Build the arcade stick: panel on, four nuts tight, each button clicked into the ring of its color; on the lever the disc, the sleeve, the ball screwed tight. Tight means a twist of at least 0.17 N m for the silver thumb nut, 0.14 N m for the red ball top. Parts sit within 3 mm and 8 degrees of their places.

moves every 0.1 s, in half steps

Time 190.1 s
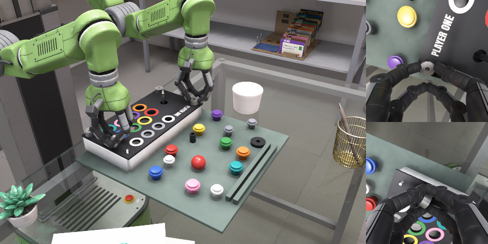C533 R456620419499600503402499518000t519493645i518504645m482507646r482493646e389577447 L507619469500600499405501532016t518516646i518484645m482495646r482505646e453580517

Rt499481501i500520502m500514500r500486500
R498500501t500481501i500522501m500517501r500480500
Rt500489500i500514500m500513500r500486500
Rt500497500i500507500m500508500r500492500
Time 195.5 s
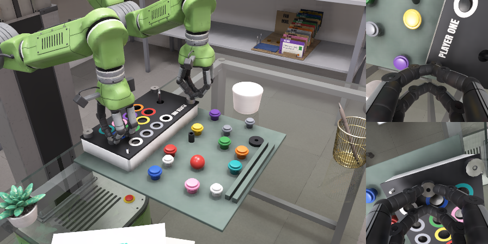C533 R459620424501600502436499577011t518489646i518516646m482504645r482496645e388573447 L507618468500600497405501531000t517508643i518503639m482499644r482506647e453579517

Rt500506498i500490497m500492497r500508497 Lm500533476
Rt500516492i500476489m500478487r500523487
R500504500t500527485i500462478m500465475r500535474 Lm500530480
R500498500t500526485i500462478m500465475r500535474 Li500523485m500529480r500460471
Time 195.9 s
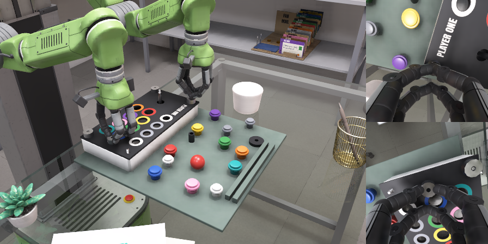C533 R458620425501600502436499577010t518490646i518516646m482504645r482496645e388573448 L507617469500600497405501531000t519508644i518504639m482502642r482507647e453579517

R502488499500498500500 Lt500478488
R504476498499494498500 Lm500529479
R506474494500480500500
R513476491502460499500 Lt500478487
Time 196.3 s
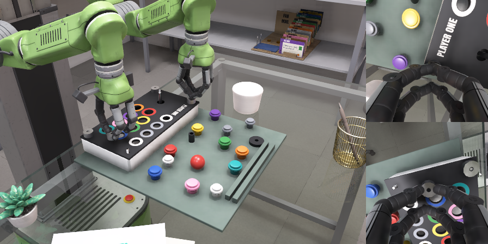C533 R459616424501600502431499572011t518490646i518517646m482503644r482495646e389571447 L507617468500600497405501532000t519509645i518504640m482502642r482508648e453579517

R519478485500444500500
R520484482500432500500 Li500524484r500459469
R521490484500430500500 Lr500458469
R519496485500440500500e522502490 Lm500530478
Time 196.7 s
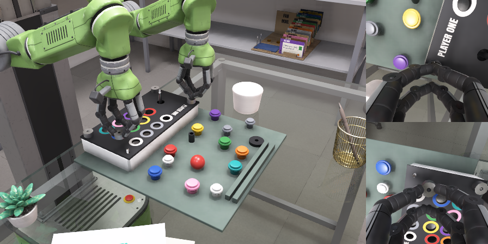C533 R463613420500600503405499532013t518489646i518518647m482503645r482494646e395571445 L507617468500600497405501531000t519510645i518503640m482502643r482509649e453579517

R517500489500454500500e517500493
R509504495499470498500
R504502498499484498500i500460476r500537473
hold
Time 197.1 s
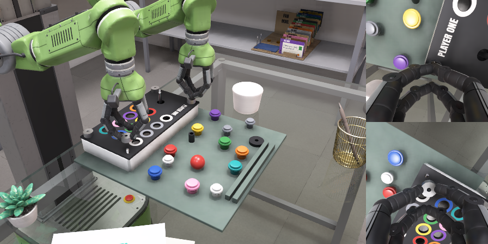C533 R466613418499600503400499507014t518488646i518519647m482503645r482494646e398572444 L507617468500600497405501531000t519510645i518503640m482502643r482509649e453579517

hold
hold
R499506494
R501512488
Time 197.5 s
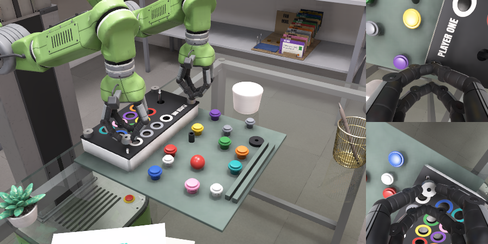C533 R466614417499600503400499506016t518487646i518519647m482503645r482494646e398572444 L507617468500600497405501531000t519510645i518503640m482502643r482509649e453579517

R503516485
R502518487
R501514493
R499510498
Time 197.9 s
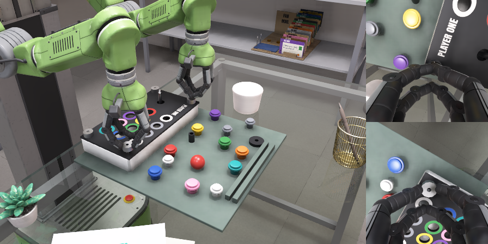C533 R466617414499600503400499506016t518488646i518520647m482503645r482494646e399574443 L507617468500600497405501531000t519510645i518503640m482502643r482509649e453579517

R499508498
hold
R498506501
hold
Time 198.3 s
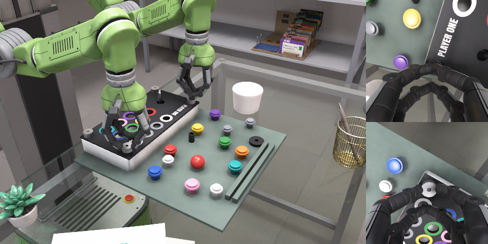C533 R466618414499600502400499507016t518488646i518520647m482503645r482494646e398575443 L507617468500600497405501531000t518510645i518503640m482502643r482509649e453579517

hold
R498498501
R497496504
hold
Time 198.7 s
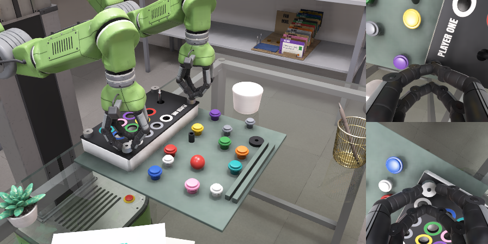C533 R466618415500600503400499507016t518488646i518520647m482503645r482494646e398575443 L507617468500600497405501531000t519510645i518503640m482502643r482509649e453579517

R499502503
hold
hold
hold
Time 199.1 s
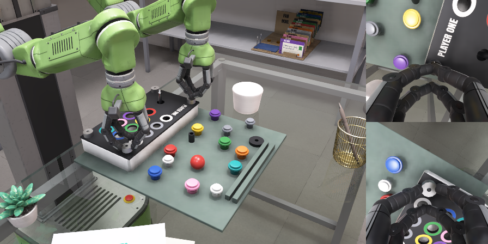C533 R466618415499600502400499507016t518488646i518520647m482503645r482494646e398575443 L507617468500600497405501531000t518510645i518503640m482502643r482509649e453579517

L495510503
L496504502
L496498502
Re500502500 L496494502i500524484m500529479r500459471e496486502
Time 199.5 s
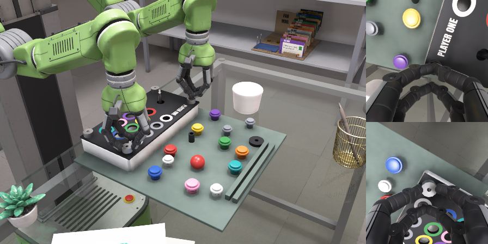C533 R466619415499600503400499507016t518488646i518520647m482503645r482494646e398575443 L507617468500600498405500531000t519511645i518503640m482502643r482509649e453578517

L496494502t500484492i500513492m500518488r500470480
R498498501 L496496502t500500498i500492502m500495499r500494493
Lt500511501i500476506m500477504r500512498
Lt500512501i500474506m500476504r500514498
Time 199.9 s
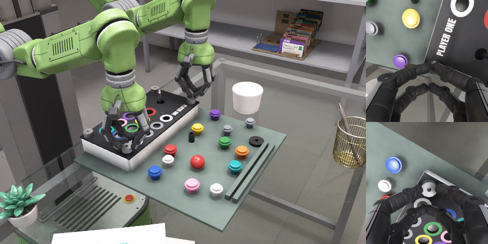C533 R466618415499600503400499507016t518488646i518520647m482503645r482494646e398575443 L507616468500600498405500531010t519517645i518491644m482490644r482512646e453577517

Li500480505r500514501
Lm500491501
hold
hold
L496500505
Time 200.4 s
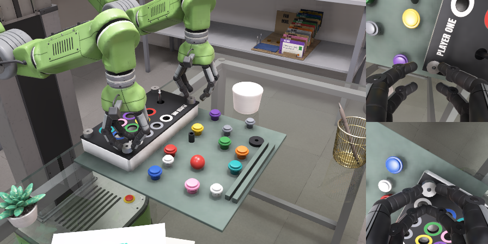C533 R466618415499600503400499507016t518488646i518520647m482503645r482494646e398575443 L507616468500600498405500531030t519524646i518477647m482477646r482523647e453577517

L492500506
L491498509
L490500510
hold
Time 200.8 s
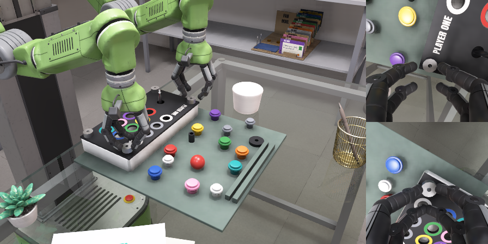C533 R466618415499600503400499507016t518488646i518520647m482503645r482494646e398575443 L505616470500600498405500531031t519524646i518477647m482477646r482523647e451577519

hold
hold
hold
hold
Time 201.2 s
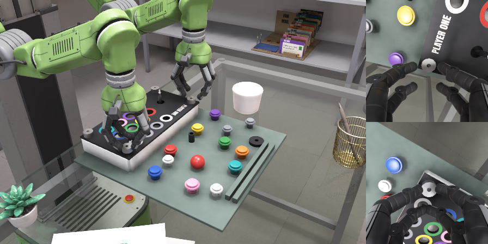C533 R466618415499600503400499507016t518488646i518520647m482503645r482494646e398575443 L505616470500600498405500531031t519524646i518477647m482477646r482523647e451577519

L499500503
hold
Ri500458475
hold
hold
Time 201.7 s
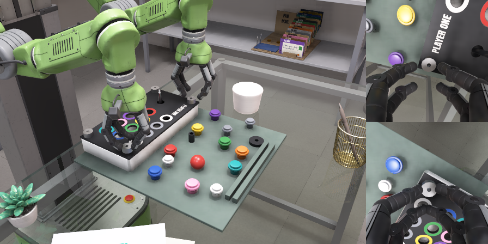C533 R466618415499600503400499507016t518487646i518520647m482503645r482494646e398575443 L505616470500600498405500531031t519524646i518477647m482477646r482523647e451577519

R499502503 L497500499500492500500
R501506502 L496502500500484500500
L495504503500470500500
L491504505500458500500
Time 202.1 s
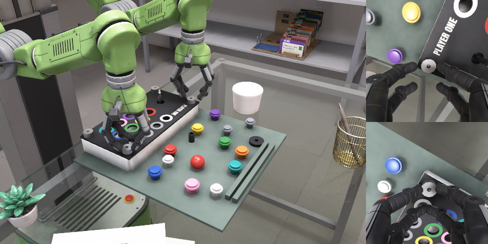C533 R466619415499600502400499507016t518488646i518520647m482503645r482494646e398575443 L504617470500600499401500514031t519524646i518477647m482477646r482523647e451578519

L490504503500456500500
L491506500500460500500
L494510501500476500500
L496514502
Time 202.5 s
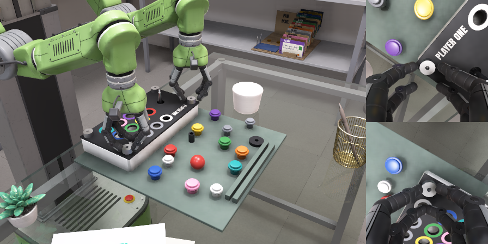C533 R466619415499600502400499507016t518488646i518520647m482503645r482494646e398575443 L503619470501600499400500491031t519524646i518477647m482477646r482523647e450581519

hold
Lt500498500i500503500m500502500r500497500
Ri500462478m500469477 Lt500495500i500505500m500504500r500495500
Li500505500m500504500r500495500
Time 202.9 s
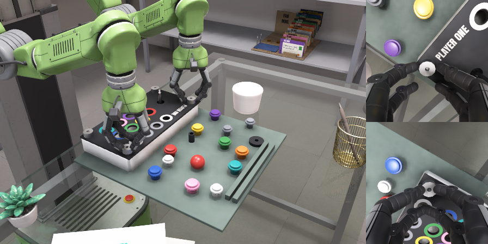C533 R466619415499600502400499507011t518490645i518517646m482501644r482494646e398575443 L503620470501600499400500491024t519520646i518480647m482479646r482520647e450582519

Lt500495500i500506500m500504500r500495500
R499502503 Lt500495500i500506500m500504500r500495500
Lt500501500i500501500m500504500r500495500
Lt500501500m500504500r500495500
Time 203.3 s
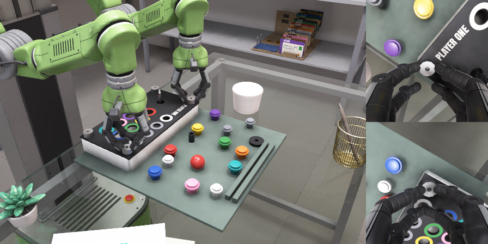C533 R466619415499600502400499507010t518491645i518517646m482499642r482494646e398575443 L503620470501600499400500491019t519518647i518483647m482484646r482515647e450582519

Rm500471479 Lm500504500r500495500
Rm500472480 Lm500505500r500495500
Lr500494500
Lm500505500r500494500
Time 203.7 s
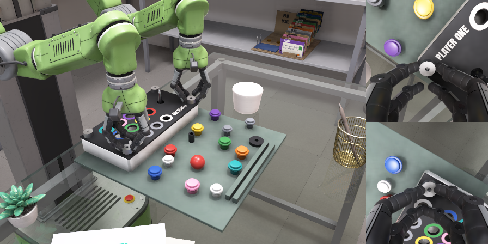C533 R466619415499600502400499507010t518491645i518517646m482499642r482494647e398576443 L503620470501600499400500491020t519519647i518482647m482488646r482509647e450582519

R500498500500502500500t500523487i500463479m500474482r500536475 L500500500500502500500m500505500r500494500
R503500501500510500500t500521489i500466482m500476485r500533478 L503500501500510500500m500505500
R504500500500522500500t500519489i500468483m500478487r500532480 L503500501500524500500m500505500
R506502499500540500500t500518491i500469485m500480489r500530482 L504500500500542500500t500494498i500508497m500507497r500492496
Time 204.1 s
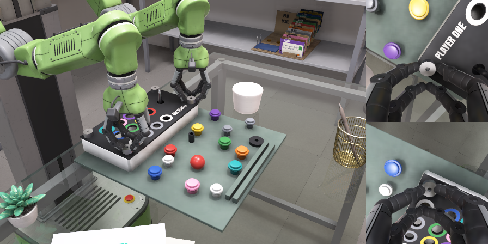C533 R467619415499600503402499519010t518491645i518517646m482498641r482493647e399575443 L503620470500600499400500505021t519519647i518482647m482493647r482505647e450581519

R509502495500558500500t500517491i500470485m500481490r500529482 L508500498500558500500t500484494i500522491m500520489r500478488
R510502493500574500500i500471486r500529482 L512498496500572500500t500498500i500503499m500503499r500496499
R510500490500584500500m500482490 L512498493499584498500t500491497i500513495m500514494r500486493
R507502487500588500500t500516492i500471487m500483491r500529483 L511498492499588498500t500483492i500524489m500525486r500475485
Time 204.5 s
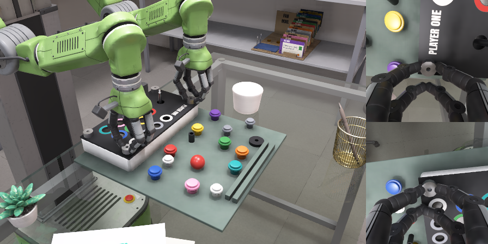C533 R469619414500600503428498569012t518491645i518518646m482498642r482492648e400572442 L506620470500600498419501559018t519518647i518485646m482494647r482504647e451579518

R504502486499590498500i500471487 L510500490500588500500t500479490i500527486m500529482r500471481
R502500487499590498500r500529482 L508500489500590500500i500526487m500528483r500472482
R501502486500588500500 L505500488500590500500t499480492m500527484
R499502485500588500500 L502498487500590500500i500523489r500474484
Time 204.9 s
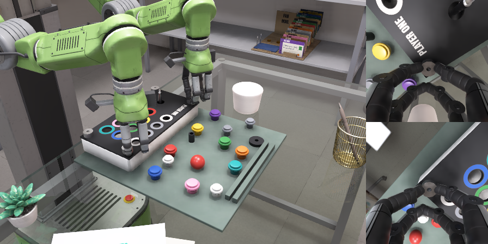C533 R470620412502600502488498599011t518490646i518517647m482498642r482493648e401568441 L508620467498600500474500597012t519516646i518488645m482495646r482503646e453576517

R495500482500588500500i500473487r500528483 L501496488497590499500t500483493
R492500484500588500500 L498496488497588499500t500483492m500525485
R491500487497590499500e496502497 L496498488500588500500i500523488
R487500489497590499500t501516492 L494498489500590500500
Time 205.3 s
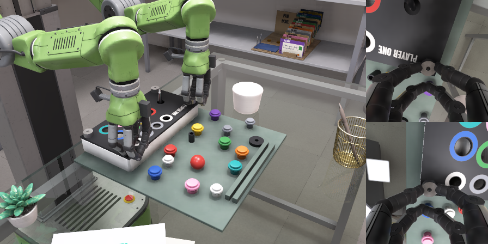C533 R470620408503600500553499585013t518490646i518519647m482499642r482491648e401566440 L508620464498600500541501591014t519516646i518486646m482494646r482504647e453573516

R485500490500588500500e495506498 L493498490500590500500
R485500492500588500500 L489498492499590498500i500525488
R484502495500588500500e492508502 L487498493499590498500
R484502500500588500500e492514502 L486498496500590500500
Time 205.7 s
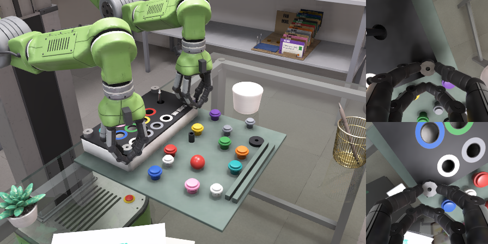C533 R468620406502600498595498533015t519488646i518520647m482499643r482491648e399567441 L506620462499600501590501544017t519517646i518484646m482494646r482504647e452570516

R485500501500588500500 L486498496500590500500
R484500504500588500500e491504505 L486498499500590500500
R486500508500588500500e489508506 L486500503500590500500e496494502
R485502510500588500500 L487500505500588500500
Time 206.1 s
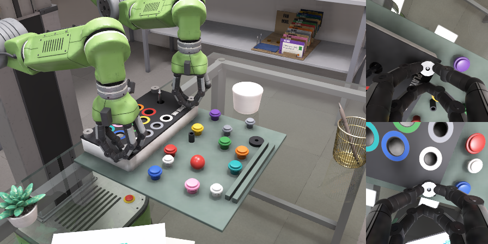C533 R465620406501600497594498466011t519490646i518517646m482498642r482493648e397568442 L503620462499600502597501477011t519514645i518487645m482496645r482503646e450568517

R486502512501588502500e488506507 L489500506500588500500e492500506
R487500514501588502500e492510506 L489500508500590500500e493504508
R489500513500590500500e492506506 L490500512500590500500e491506509
R491500514500588500500e490500507 L491500514500590500500e492502511
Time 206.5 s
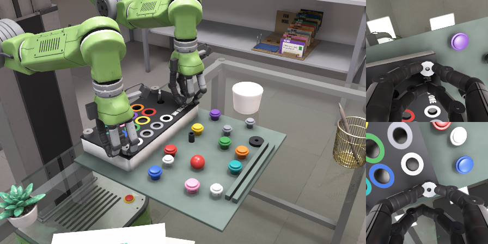C533 R463620408499600498552499414010t519490646i518517646m482498642r482493648e394569443 L500620463501600502561501421011t518514645i518487645m482497644r482503647e448568519

R495500516500588500500e494502506 L491500514500590500500e491502509
R498500517500588500500e497502504 L494500514500590500500i500523489m500522489e493504508
R501500515500588500500e499502503 L497502515500590500500e495504507
R503500514500590500500e501500502 L501502515500590500500e497502506
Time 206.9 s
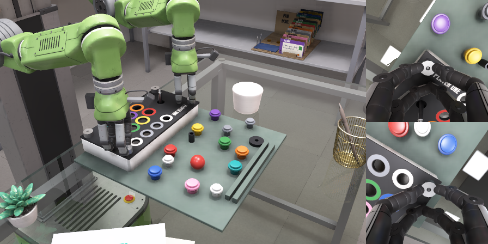C533 R462620410498600499487499401011t519490646i518517646m482498641r482493647e393569444 L499620466502600501497501400011t518514645i518487645m482501642r482506648e447568521

R506502515500590500500m500484492e503500501 L503502514500590500500t500485494e498502505
R508502511500588500500e504496500 L505502513500590500500r500472483e500504504
R509502509500582500500e504492500 L507502512500590500500r500470482e499504503
R506502506500552500500r500528484 L507504510500590500500r500471483e501502502
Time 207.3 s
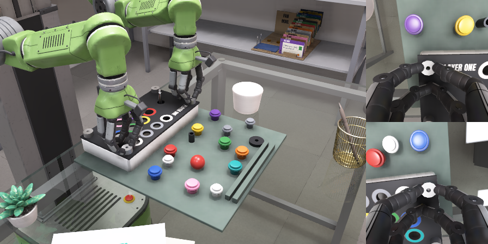C533 R462620413497600500432498427011t519490646i518516646m482498641r482493647e393568445 L500620469502600499434501425011t518515645i518488645m482502642r482507648e446569522

Rt500513494i500480492m500489495r500521489 L507504510501582502500t500488495i500517492m500512494r500477488e503502501
R498500501502502499500t500504499i500493498m500502501r500505497 L504504507501552502500t500497499i500506498m500499500r500494496
Rt500497500i500502500m500510503r500493499 Lt500503500i500497500m500488503r500506499
R500502500500500500500t500494500i500505500m500513503r500491499 Lt500506500i500494501m500485503r500511499
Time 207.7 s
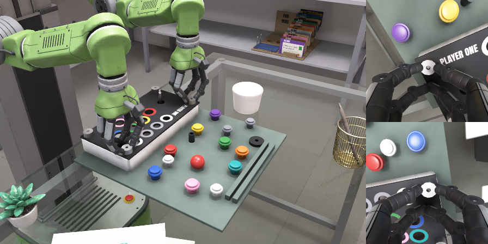C533 R463620413498600501429499429015t519487646i518518646m482504643r482490646e393568445 L501620470501600499414500449016t518517646i518485646m482495643r482509647e446569522

Rt500490500i500509500m500516503r500487500 L497502499t500511501i500489501m500483503r500516500
Rt500490500i500510500m500516502r500488500 Lt500509501i500491501m500485502r500513500
R498500501t500494500i500506500m500512501 Lt500504500i500495500r500510500
Ri500501500m500507501 Lt500499500m500494501
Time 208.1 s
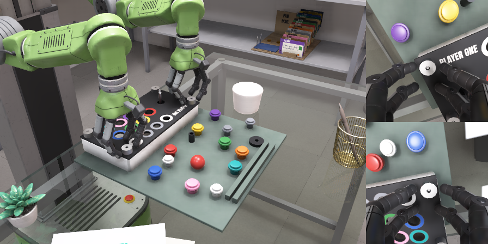C533 R463620413498600501429499429035t519477646i518528647m482521646r482478646e393568445 L501620470501600499414500449034t518526646i518477646m482478646r482522646e446569522

R498498501500492500500i500497500 L497500499500492500500
R496498493500452500500i500496500 L495498496500452500500t500500501m500499500r500500501
R494498485500410500500m500501500 L494496489502410499500t500497499i500506499m500506499r500494499
R496496484500392500500i500498500m500501500 L494496485501392497500t500493498i500511497m500511497r500488497
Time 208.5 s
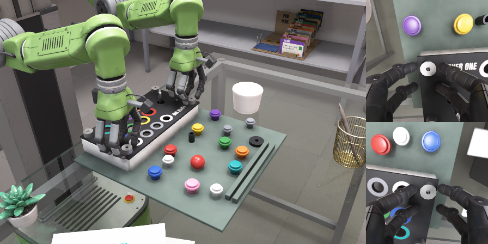C533 R463620411497600500468499405032t519477646i518524646m482523646r482477646e394569444 L500620468501600500446501416028t518524646i518479646m482480646r482521646e447571521

R497496486500388500500e508522494 L496496484499388498500t500499500i500499501m500499501r500501500e502510495
R500496487500386500500 L498496488500386500500m500495501
R503498489500388500500 L501498488500388500500i500493502
R507498492500388500500 L506498490500388500500i500497501
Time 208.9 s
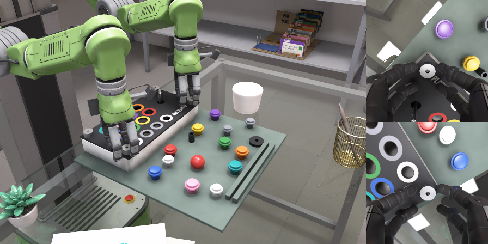C533 R464619408498600498551499414031t519477646i518524646m482523646r482477646e396573443 L501620465502600501528501404031t518523647i518477647m482478646r482523646e448574519

R510500493500388500500 L508500494500388500500i500499500
R511500494500388500500 L508498494500386500500
R510498497500388500500 L506500494500388500500
R509498500500388500500 L507500496500388500500
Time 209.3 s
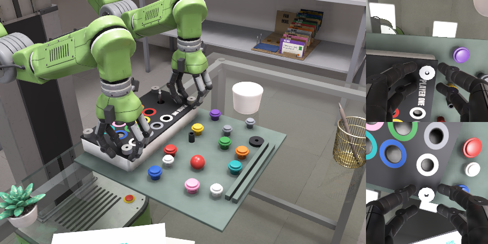C533 R467619408500600497598499482031t519477646i518524646m482523646r482477646e399577441 L503620463500600502591501459031t518524647i518476647m482477646r482523646e451578517

R507498501500388500500 L508498498499388498500
R507498501500388500500e508500498 L509498500500388500500e508506494
R506500503500388500500 L508500502500388500500e505494497
R506500506500388500500e503500501 L507500505500388500500
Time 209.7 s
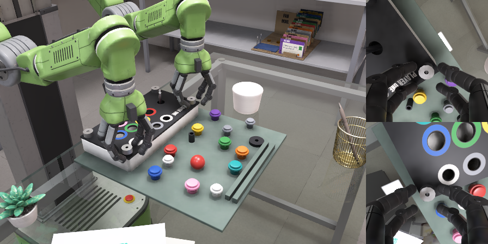C533 R468620410502600499578499563031t519477646i518524646m482523646r482477646e401578440 L505620464499600501591501542031t518524647i518476647m482477646r482523646e452579516

R505498509500386500500e503496501 L504500507500388500500e504500500
R503498510500386500500e503498501 L506498508500388500500e504494500
R503500510500388500500e503504501 L507500510500388500500e503496501
R504500512500388500500e503502501 L506498511500388500500e504500503
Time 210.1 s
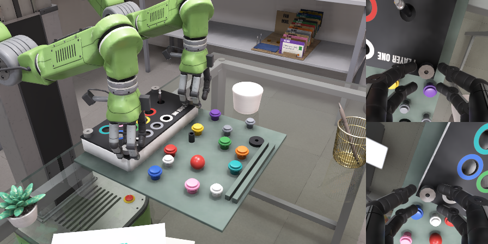C533 R468619412502600501503499600031t519477646i518524646m482523646r482477646e401578441 L507620466498600500528501596031t518524647i518476647m482477646r482523646e453579516

R503498514500388500500e501500502 L505498513500388500500e502500504
R499500514500388500500e497500504 L501500515500388500500e498502505
R496500514502388499500e496502505 L499502514500388500500e497502506
R494498514502388499500e491502505 L495502516500388500500e493502508
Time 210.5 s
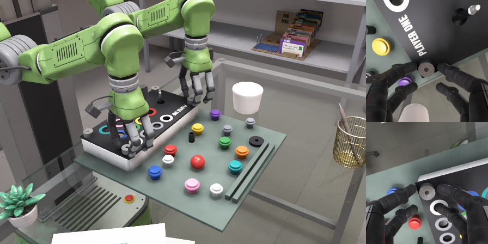C533 R467620414501600503427499568031t519477646i518524646m482523646r482477646e401578442 L507620469499600499446500584031t518524647i518476647m482477646r482523646e453579517

R490498515500388500500e489500506 L494500514500394500500e491502509
R485500510500388500500e488506507 L494500510500434500500e494502506
R483500507500394500500
R488500502500436500500
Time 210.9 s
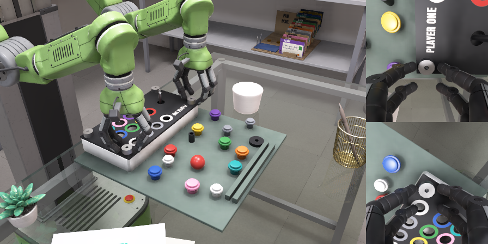C533 R464620414499600502400499496031t519477646i518524646m482523646r482477646e398580443 L506620470499600498417500556031t518523647i518476647m482477646r482523646e451580519

R496500500500478500500t500502500i500498500m500498500r500502500 Lt500497500i500503500m500502500r500498500
Rt500504500i500495500m500495500r500504500 Lt500495500i500505500m500505500r500496500
Lt500495500i500505500r500496500
Rt500504500i500495500m500495500r500504500 Lt500495500i500505500m500505500r500496500
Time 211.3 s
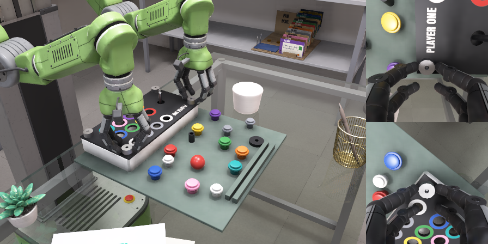C533 R464620414498600502400499492023t519480646i518520646m482519646r482480646e398580443 L506620470499600498417500556023t518519647i518480647m482481646r482520646e451580519

Rt500504500i500495500m500495500r500504500 Lt500495500i500505500m500505500r500496500
Rt500504500i500495500m500495500r500504500 Lt500495500i500506500m500505500r500496500
Rt500504500i500495500m500495500r500504500 L498500501t500495500i500501500m500505500r500496500
Rt500504500i500494500m500495500r500504500 Lt500494499m500505500r500496500
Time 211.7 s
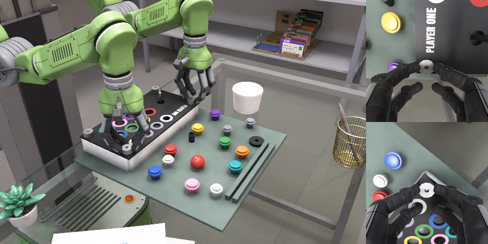C533 R464619414498600502400499492016t519484647i518516647m482514647r482484646e398580443 L506620470499600498417500556016t518515647i518483647m482487647r482515646e451580519

Rt500505500i500494500m500495500r500504500 Lt500494499m500505500r500496500
Rt500505500i500497499m500495500r500504500 Lt500499499m500505500r500496500
Rt499500500i500499499m500495500r500504500 Lm500505500r500495500
Rt500500499m500495500r500504500 Lm500505500r500495500
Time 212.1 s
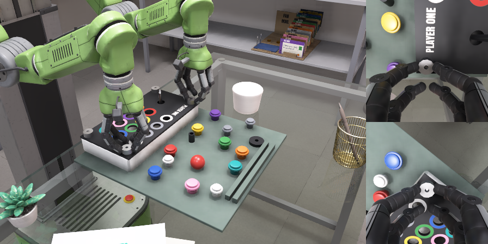C533 R464619414498600502400499492016t518485647i518516647m482508647r482489646e398580443 L506620470499600498417500556017t518514647i518481647m482492647r482511646e451580519

Ri500498499m500495500r500504500 Lm500505500r500495500
Rr500504500 Lt500500501m500503500r500495500
Ri500498500r500505500 Lt500499500i500503499m500502499r500499499
Ri500498499r500501499 Lt500491497i500514495m500512494r500489495
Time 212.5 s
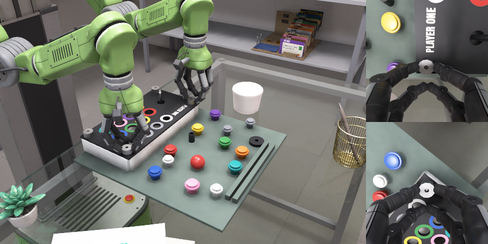C533 R464620414498600502400499492016t519484647i518516647m482505647r482493647e398580443 L506620470499600498417500556016t519515647i518482647m482495647r482507646e451580519

Rt500509497i500488495m500488494r500510495 Lt500484493i500524490m500521488r500480489
Rt500515494i500478491m500479489r500519490 Lt500481491i500527487m500525485r500476486
Rt500520490i500471485m500472482r500526484 Lt500481491i500528487m500526484r500474485
R501498502500508500500t500525486i500464478m500466475r500534477 L500498500500508500500t500474486i500535479m500533476r500467477
